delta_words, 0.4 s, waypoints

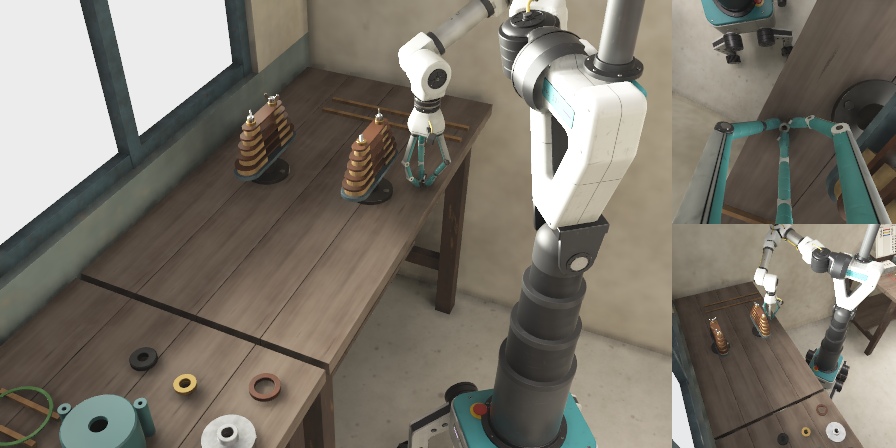R 185 1037 1446, 0 100 0, -89 0 46, 13, tips 0 -12 199, 11 8 199, -11 7 199. Base. Camera 1051, -2 63 78, 100 3 0

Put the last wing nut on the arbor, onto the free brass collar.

R right 1 up 31 tipaway 0 close 13t500506498i494495498m505496498 B500500500
